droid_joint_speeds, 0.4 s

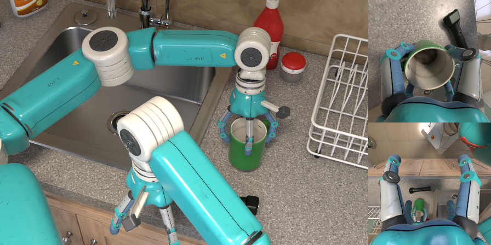R joints 110 24 -46 98 114 -113 17, 291 5 422, 0 0 -100, 0 100 0, 126, tips 0 -73 123, 72 0 123, 0 72 123, -72 0 123. L joints 92 42 -69 58 -72 95 -78, 571 180 268, -12 -24 -96, -41 -87 26, 74, tips 0 45 122, 46 0 123, 0 -43 123, -38 0 123. Torso joints 402. Camera 127 -442 1215, 28 58 -77, 90 -43 0

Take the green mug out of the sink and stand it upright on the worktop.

[0.00, 0.00, 0.00, 0.00, 0.00, 0.00, 0.00, 0.00, 0.000, 0.000, 0.000, 0.000, 0.000, 0.000, 0.000, 0.000, 0.000, 0.000, 0.000, 0.000, -0.07, 0.02, -0.06, 0.17, -0.12, -0.12, 0.07, 0.53, 0.000, 0.000, 0.000, 0.000, 0.000, 0.000, 0.000, 0.000, 0.000, 0.000, -0.003, 0.000, 0.000]
